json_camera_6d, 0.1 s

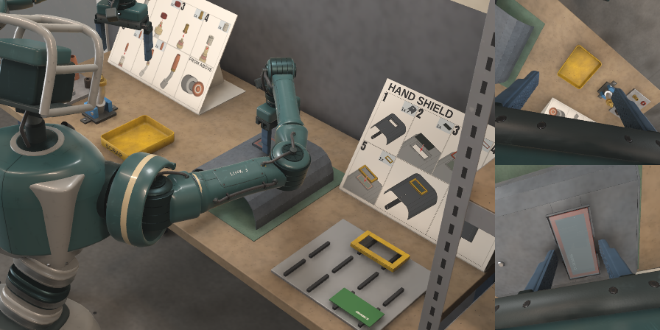R 73 -55 2035, -2 80 60, 71 -41 58, 62. L -292 -274 1938, -3 81 59, -94 -23 27, 110. Base. Camera 2081, 3 -81 -59
{"right": {"position": [0.073, -0.055, 2.035], "rotation": [-0.707, -0.436, 0.557, 0.707, -0.409, 0.577], "gripper": 0.062}, "left": {"position": [-0.292, -0.274, 1.938], "rotation": [-0.353, 0.546, -0.759, -0.935, -0.228, 0.271], "gripper": 0.110}, "base": [0.000, 0.000, 0.000]}

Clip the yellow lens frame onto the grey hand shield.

{"right": {"position": [0.083, -0.069, 2.009], "rotation": [-0.707, -0.437, 0.556, 0.707, -0.410, 0.576], "gripper": 0.062}, "left": {"position": [-0.292, -0.274, 1.938], "rotation": [-0.353, 0.547, -0.759, -0.935, -0.228, 0.271], "gripper": 0.110}, "base": [0.000, 0.000, 0.000]}
